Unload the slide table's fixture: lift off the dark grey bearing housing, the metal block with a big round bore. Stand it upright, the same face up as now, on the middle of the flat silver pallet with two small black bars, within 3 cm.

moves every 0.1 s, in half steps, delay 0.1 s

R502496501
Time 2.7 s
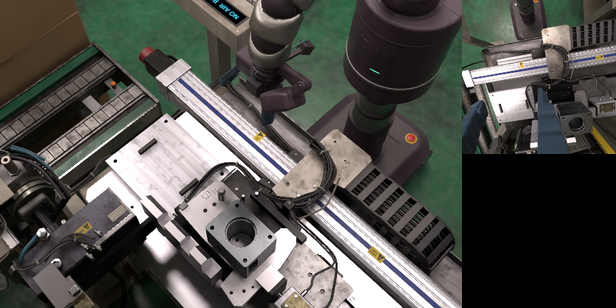C562 R511765415501600500569500427116e548664454

R502498501
Re497498497
R501498503
Re495490496
Re493486495
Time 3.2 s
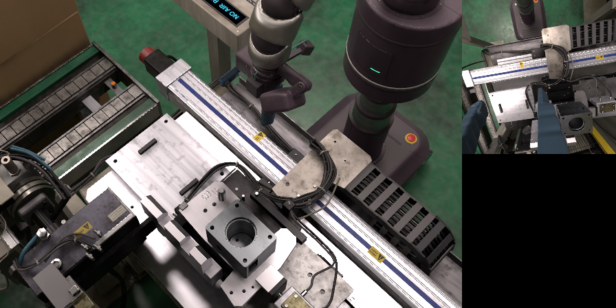C562 R511765415501600500569500428116e548663454

Re494482493
Re494484493
Re492482492
Re490480492
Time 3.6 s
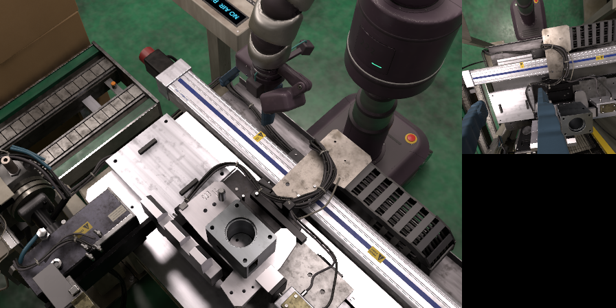C562 R511765415501600500569500428116e546659452

Re490480492
Re492482492
Re492482492
Re490482492
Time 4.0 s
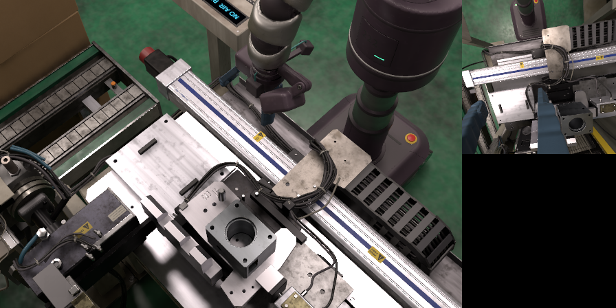C562 R511765415501600500569500428116e544655451

Re490482492
Re492484492
Re494484493
R502494501e496488494
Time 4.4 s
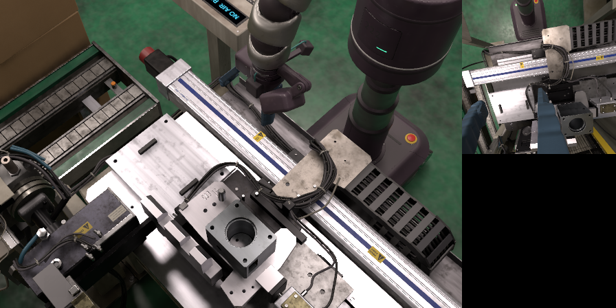C562 R511765415501600500569500428116e543651449

Re497492497
hold
Re498496499
hold
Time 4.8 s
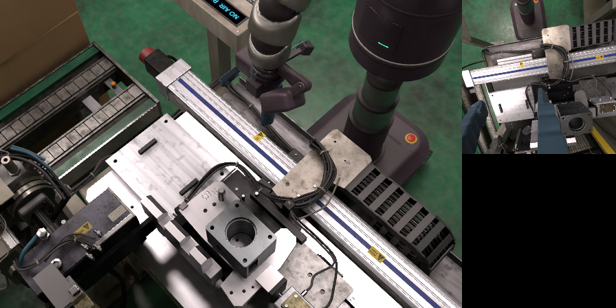C562 R511765415501600500569500428116e542650449

hold
hold
hold
R502498496500496500500
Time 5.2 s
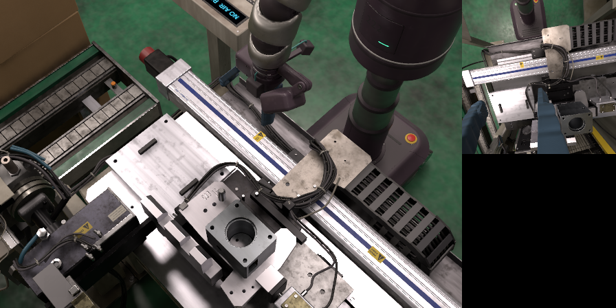C562 R511765415500600500569500428116e542649449

R500500489499490502494
R501502483499482502500
R503504477499478502493
R501506470499474502500
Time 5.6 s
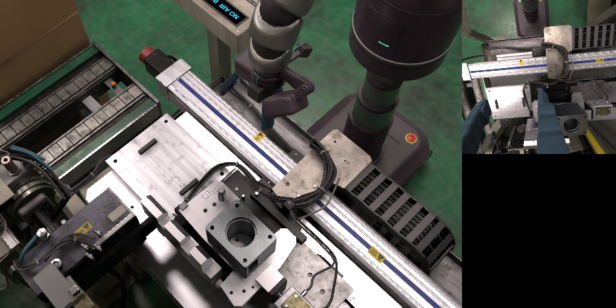C562 R511766411500600500577500436104e542651446

R498508467501468503494
R495508465501466503500
R495506465498466504494
R496504468497466503500
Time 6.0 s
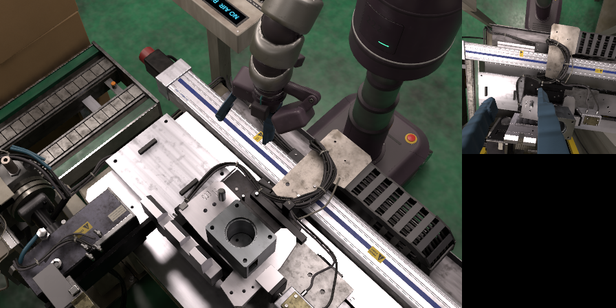C562 R510768403498600501590502457092e543656440

R495506465498466504494
R494508461498466504500
R496508462498466504494
R496508462498466504500
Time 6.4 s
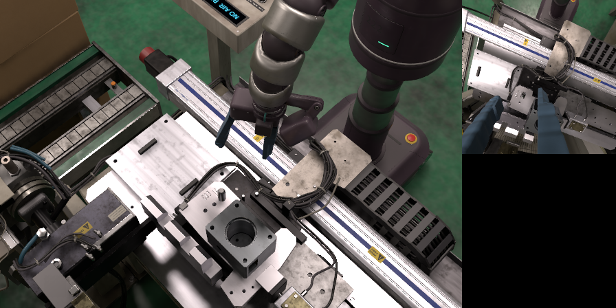C562 R509771395497600500598503482080e543660434

R496508462498466504494
R497512464498466504500
R497512464498466504494
R496508462497466503500
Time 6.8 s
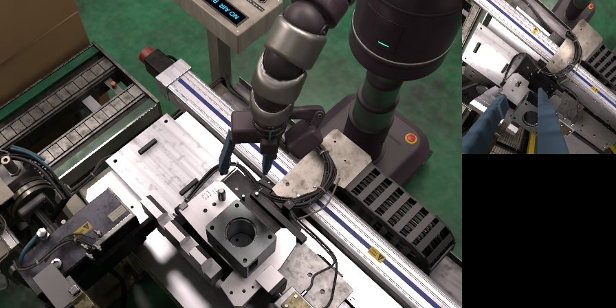C562 R508773386495600499600505509068e543666428

R498510462497466503494
R497512466498466504500
R496508464498468504494
R496508464498466504500
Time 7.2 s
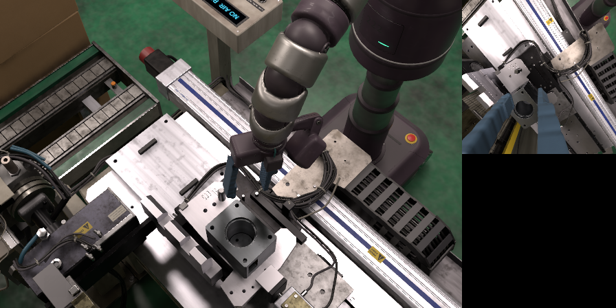C562 R506776377494600497594506534056e543672423

R497512466499466502495
R495512465497466503500
R495510465497468503495
R498508469497472503500
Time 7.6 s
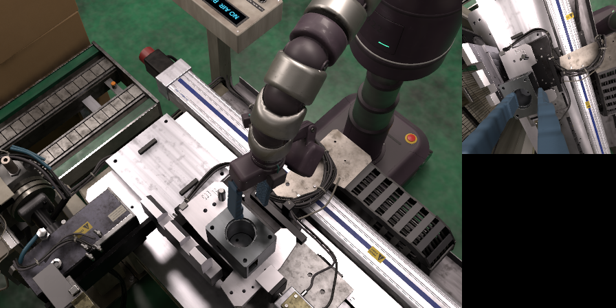C562 R505779369494600496582508557046e542680418

R500508474499476502500
R499502482499482502500
R499504491497488501500
R499500497497494501500
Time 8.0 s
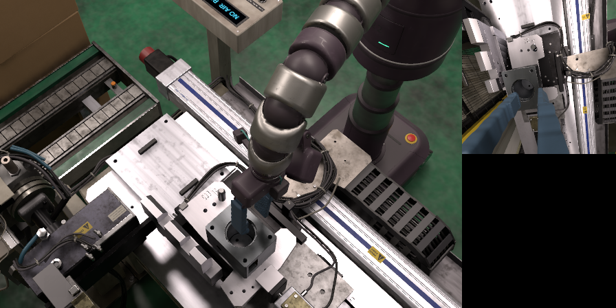C562 R505781364494600495573508568046e542686416

hold
hold
hold
hold
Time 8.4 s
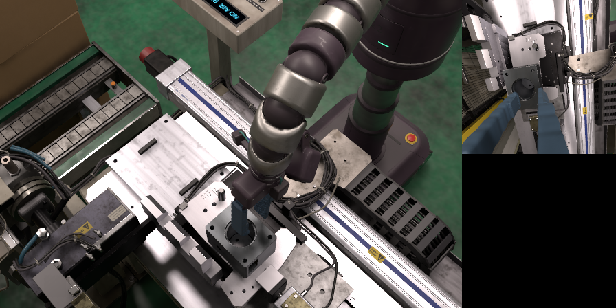C562 R505781364493600494572509569046e542686416

R501494503
R500492504
hold
hold
hold
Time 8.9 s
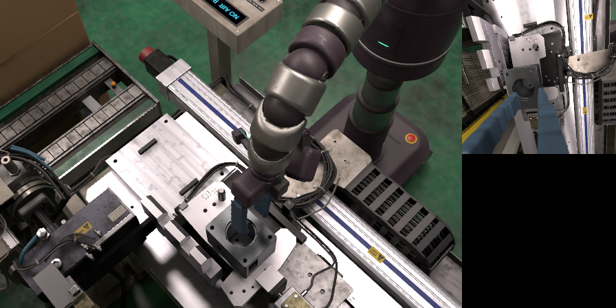C562 R505780364493600494572509569046e542685416

R501504507
R503512514
R502520516501500498500
R502524516
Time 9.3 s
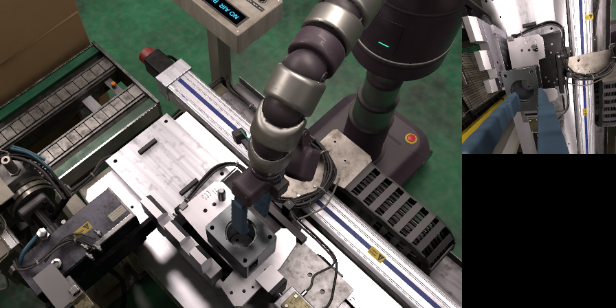C562 R505784366494600494572508569046e541685417

R501526509
R500530504
R499532502
R499532502
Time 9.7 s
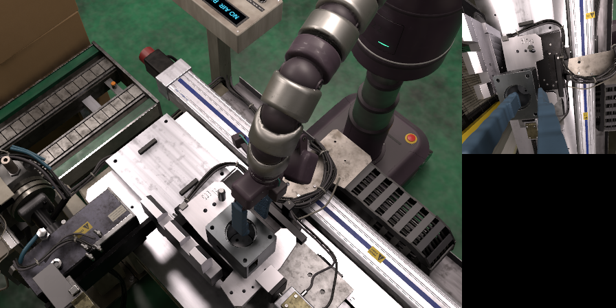C562 R505791367494600495572508569046e540690417

R499528502
R498526499
R498520499
R500516500
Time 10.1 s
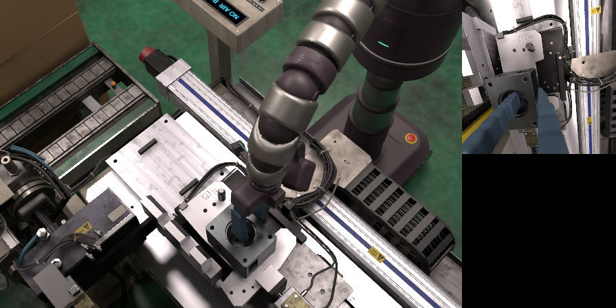C562 R505797366494600495572508569046e540695416

R499514502
R499510502
R499504502
R501500503
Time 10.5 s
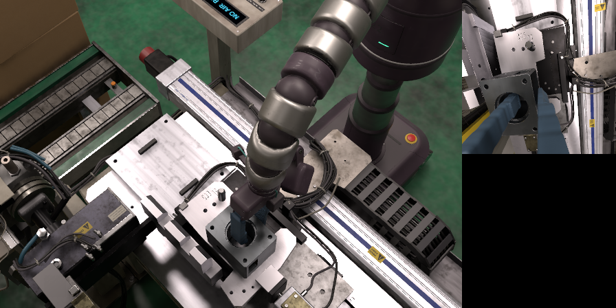C562 R504800366494600495572508569046e539697416

hold
hold
R500496500500500500487
R501496498500500500460
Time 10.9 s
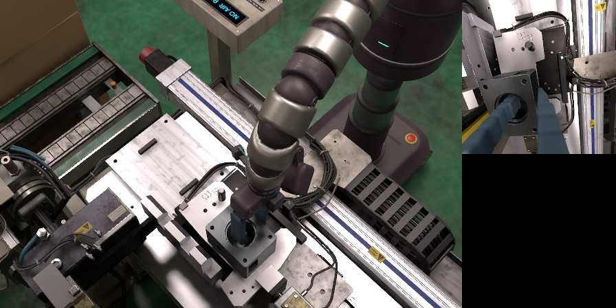C562 R505800366494600495572508569046e539697416

R502496501500500500460
R501496503500500500473
hold
hold
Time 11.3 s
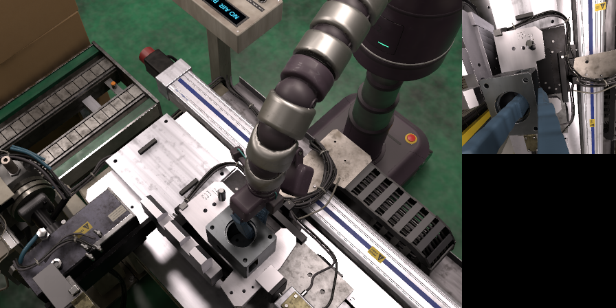C562 R504800366495600495572507569022e539699415

hold
R501492503
R501488503
R501480503
R499470502
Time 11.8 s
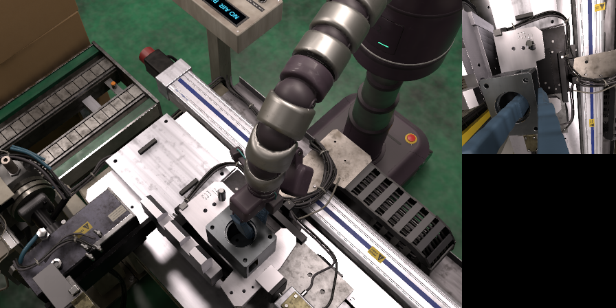C562 R504800366495600496572506569022e539699415

R501458503
R503448503
R501448503
R496456498493500506500
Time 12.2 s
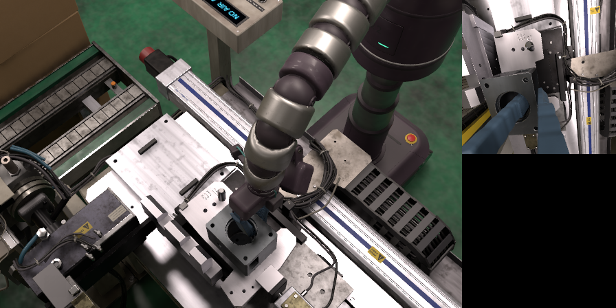C562 R506795367497600497572504569024e539695416

R493466497
R496458498
R498464499
hold
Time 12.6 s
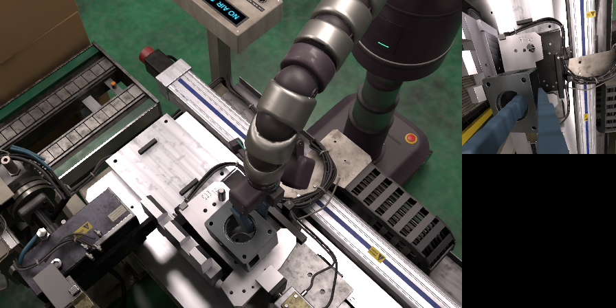C562 R505791367496600497572505569024e539692416

hold
hold
R499478502
R501474503
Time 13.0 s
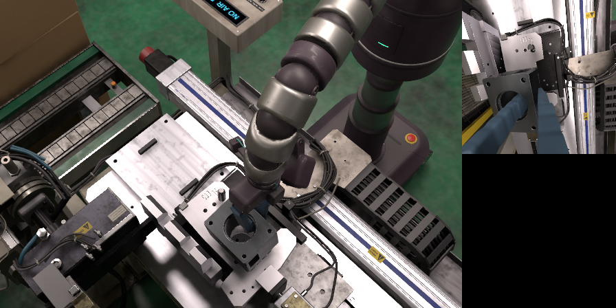C562 R505790366496600496572505569024e539692416

R501468503492500508500
R500466504
R501460507
R496460505493500506500
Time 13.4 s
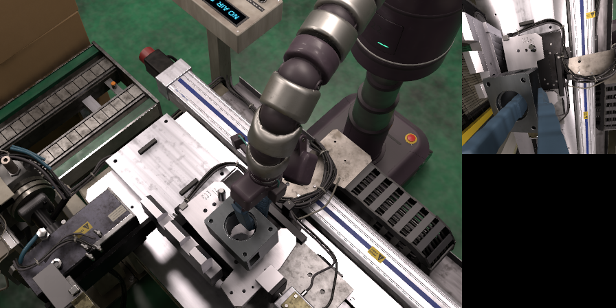C562 R505787367495600495572507569024e541686418

R494462508492500508500
R494462519492500508500
R488460530494500508500
R482462538495500507500
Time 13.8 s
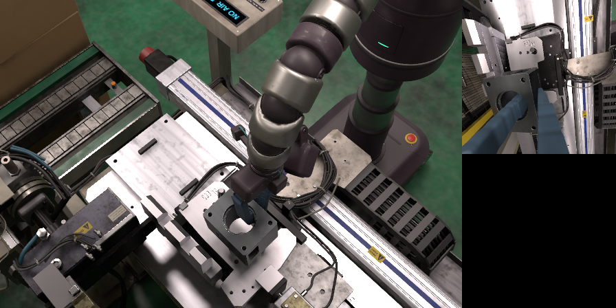C562 R504782369493599492572511569024e541678421

R479468541495502507500
R477474540492502508500
R480482544
R479484541496500505500
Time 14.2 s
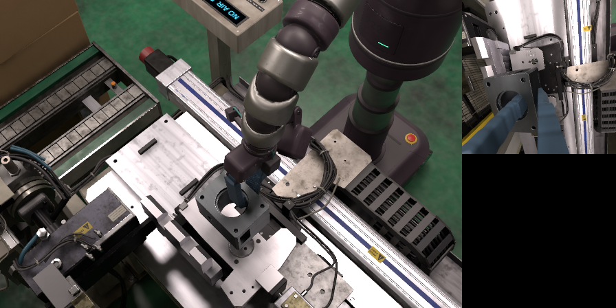C562 R500779378490599490572514568024e539672428

R475484539495500507500
R477486540494500508500
R475484539494500508500
R476486542495500507500
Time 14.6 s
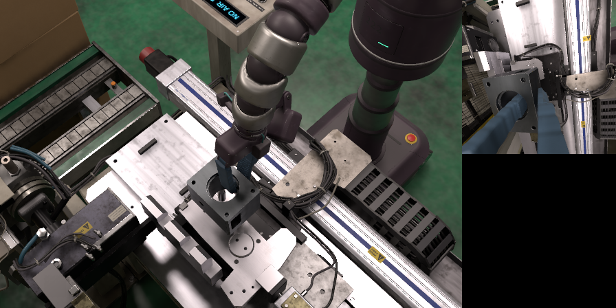C562 R494779386488599489572516568024e537669433

R473488539493500506500
R472486536492500508500
R474484537
R475484535495500507500
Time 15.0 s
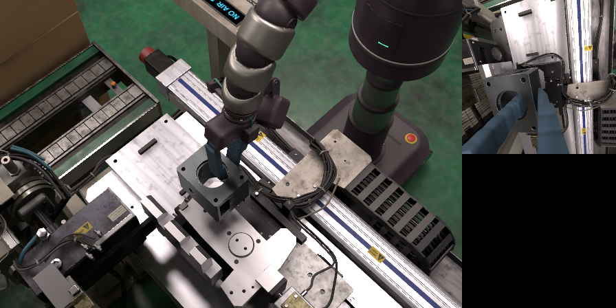C562 R488780394487598487571518568024e533667440

R469488533492500508500
R468490535
R470490535495502507500
R469490533
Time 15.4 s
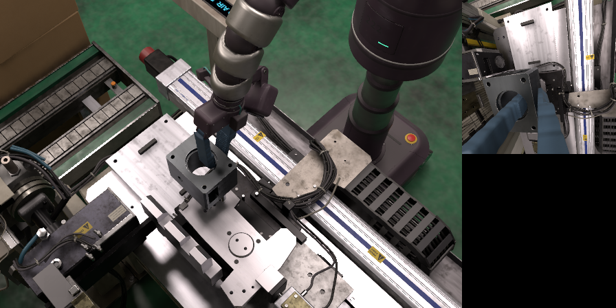C562 R482781401487598486571519568024e528667445

R471492534495500507500
R470492535
R471492534
R474492532
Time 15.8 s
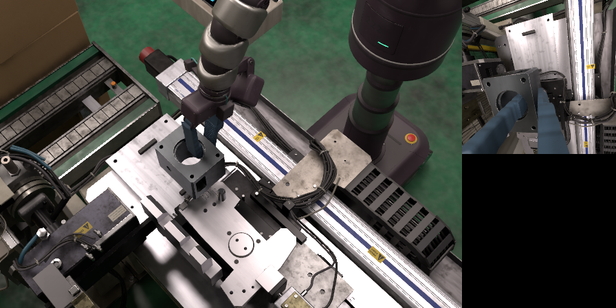C562 R475782409486598486571520567024e523669450

R473490530
R473492530
R471496529
R472502532
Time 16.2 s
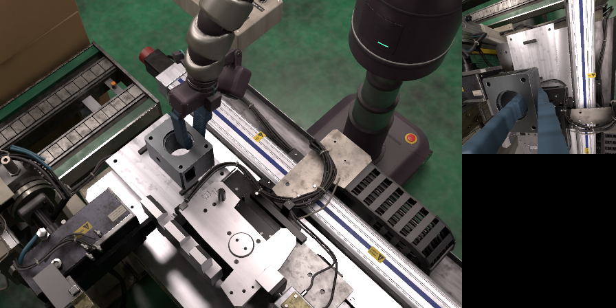C562 R468784415486598486571520567024e518671455

R472506532
R472510532
R475512529
R476514527494500508500
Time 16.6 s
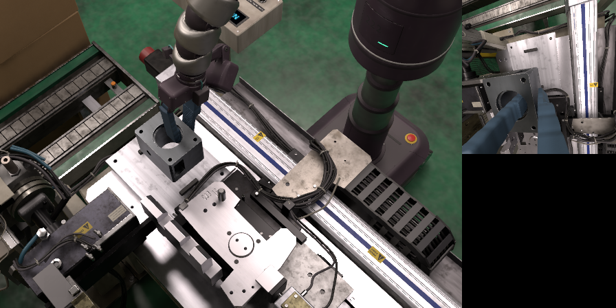C562 R462789422486598486571519567024e513676459

R480514522
R486512518
R488516514
R490524513
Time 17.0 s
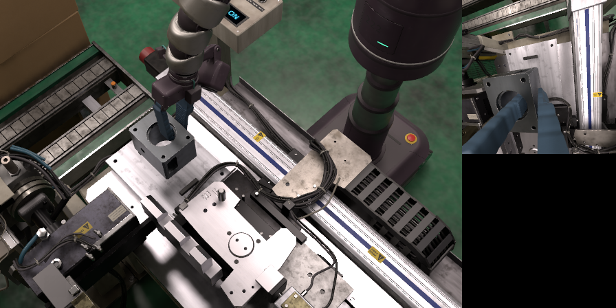C562 R457796426485598486571521567024e510682461

R494530510
R498530506
R499526502
R502518501
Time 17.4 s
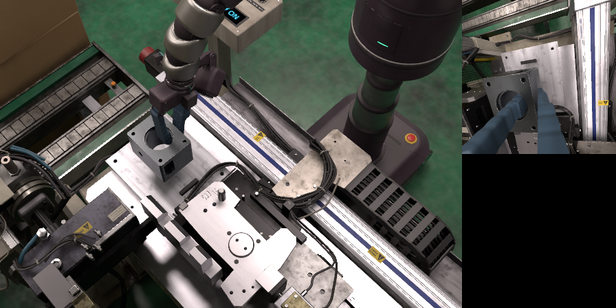C562 R455804428485598486571520567024e508689461

R504514500
R504512500
R504508500
R504502500
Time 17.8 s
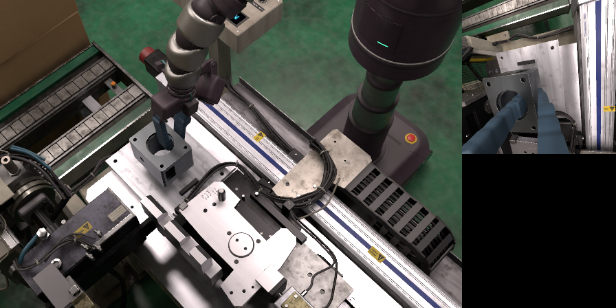C562 R455812428485598486571520567024e507695460

R503496499
R504492500
hold
R503484499
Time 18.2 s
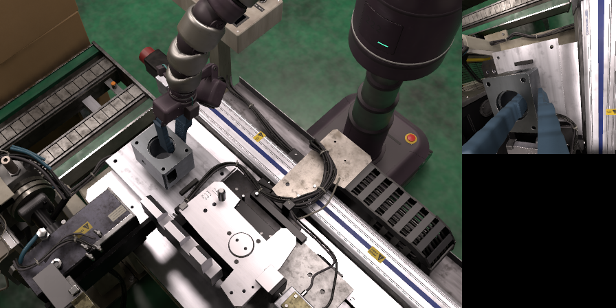C562 R455815428485598486571521567024e507697459

hold
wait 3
R503484497493500506500
R503482497
hold
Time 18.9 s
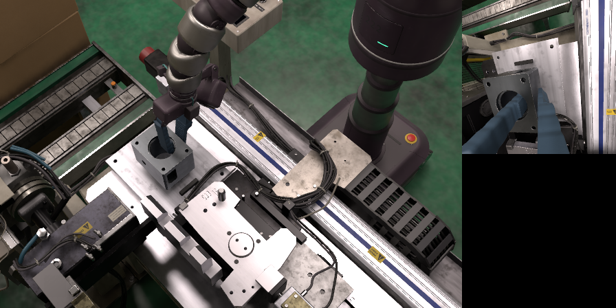C562 R456815428485598485571521567024e507696460

hold
hold
R503490499
R503494499
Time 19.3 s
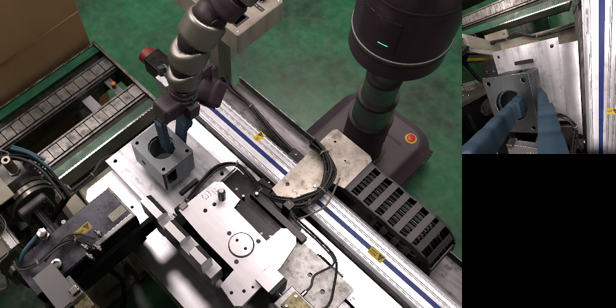C562 R455815428485598485571521567024e507697460

R502498501
R501500503
R504500502496500505500
R504500500
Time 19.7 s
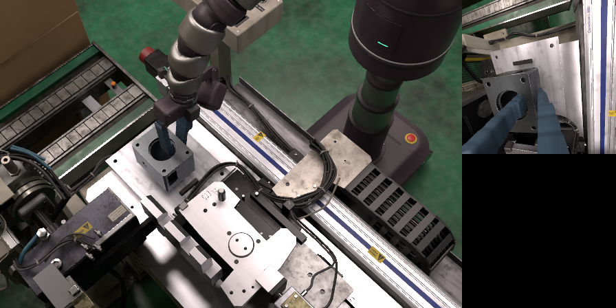C562 R456818428485598485571521567024e506700459

R503496499
R504496502
R502492501
R500492500496500505500
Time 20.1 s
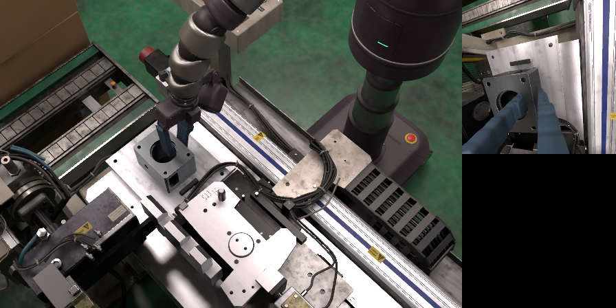C562 R456821428485598486571520567024e506702459

R501490498
R501492498
R503494499
R503494499
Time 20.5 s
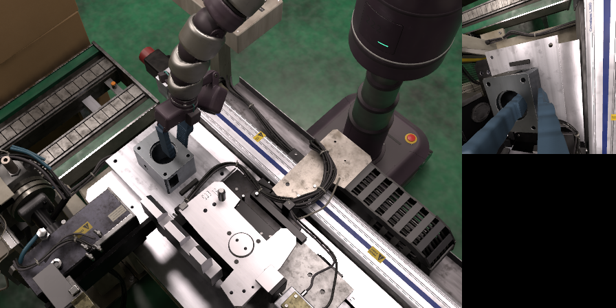C562 R456821428485598486571520568024e506702458

hold
hold
R501506498500500500518
hold
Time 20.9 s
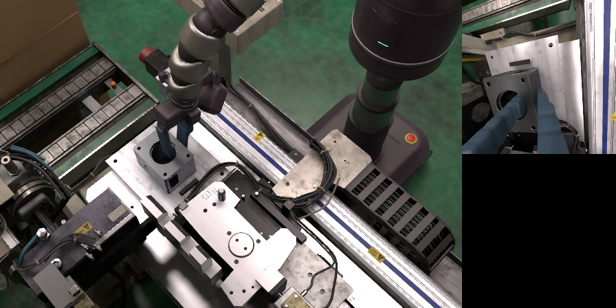C562 R456821428486598487571520568024e506703458

hold
hold
hold
hold
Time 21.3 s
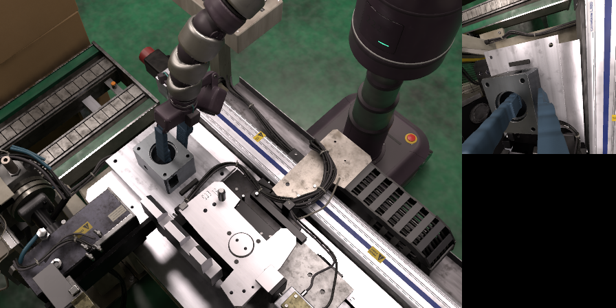C562 R455822428485598487571520568043e506704458

R504496500
R507492503
R508484506
R510476508
